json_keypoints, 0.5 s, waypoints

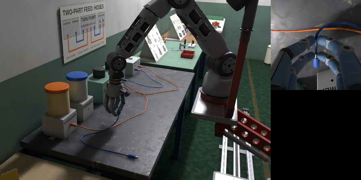R 720 321 72, 4 -1 -100, 38 93 0, 1, tips 18 -8 148, 18 9 148, -18 10 147, -18 -10 147. Base. Camera 281 1323 654, 29 -87 -39, -94 -33 4
{"arm": {"points": [715.7, 322.2, 191.5, 716.0, 310.7, 71.6, 723.9, 330.3, 71.6], "thumb": [18.4, -7.7, 148.2], "index": [18.4, 9.5, 148.0], "middle": [-18.4, 10.1, 146.7], "ring": [-18.4, -9.5, 146.8]}, "base": [0.0, 0.0, 0.000]}

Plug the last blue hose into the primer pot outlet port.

{"arm": {"points": [756.5, 316.7, 178.8, 762.1, 306.7, 58.9, 763.2, 326.7, 58.9], "thumb": [18.3, 0.4, 144.8], "index": [18.4, -0.9, 144.6], "middle": [-18.4, 3.6, 144.4], "ring": [-18.4, -3.3, 144.7]}, "base": [0.0, -0.2, 0.000]}
